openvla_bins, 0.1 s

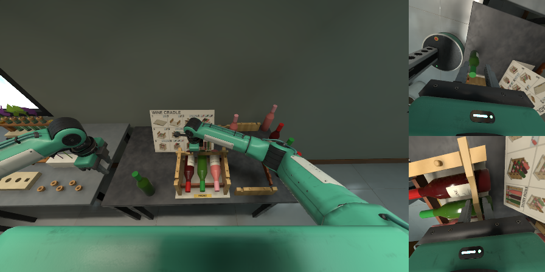R -51 96 784, 0 65 76, -2 -76 65, 26. L -398 124 557, 0 65 76, -10 -76 65, 37. Base. Head 0 49. Camera 827, 0 -65 -76

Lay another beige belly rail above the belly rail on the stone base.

128 128 128 128 128 128 60 128 128 128 128 128 128 87 128 128 128 128 128
